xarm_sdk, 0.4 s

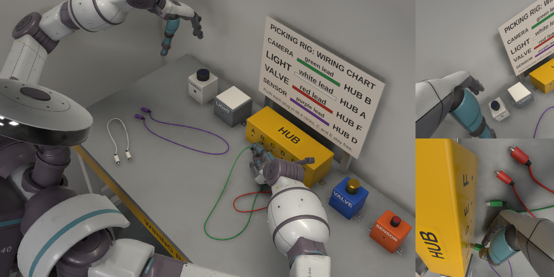R 741 -99 50, 41 91 -8, -13 -3 -99, 0, tips 21 45 153, 24 73 155, 9 56 79. L 723 241 305, 0 0 -100, -100 0 0, 119, tips 22 14 152, 30 -130 154, 6 -130 154. Base. Camera -36 -740 1209, 45 50 -74, 75 -66 0
right.set_servo_cartesian([741.0, -98.5, 49.8, -94.4, 6.2, -24.5])
right.set_gripper_position(0)
right.move_thumb(21.4, 45.1, 153.1)
right.move_index(24.0, 72.7, 154.7)
right.move_middle(8.6, 55.8, 78.9)
left.set_servo_cartesian([723.0, 241.4, 305.3, -180.0, 0.0, -90.0])
left.set_gripper_position(850)
left.move_thumb(21.5, 13.6, 151.9)
left.move_index(29.9, -129.6, 153.6)
left.move_middle(5.8, -130.1, 154.5)
base.move(0.0, 0.0, 0.0)

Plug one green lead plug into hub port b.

right.set_servo_cartesian([741.7, -99.1, 46.9, -94.4, 6.2, -24.6])
right.move_thumb(25.6, 59.9, 148.2)
right.move_index(26.3, 58.4, 149.4)
right.move_middle(8.5, 55.0, 79.5)
left.set_servo_cartesian([723.3, 241.6, 305.0, -180.0, 0.0, -90.0])
base.move(0.1, 0.0, 0.0)
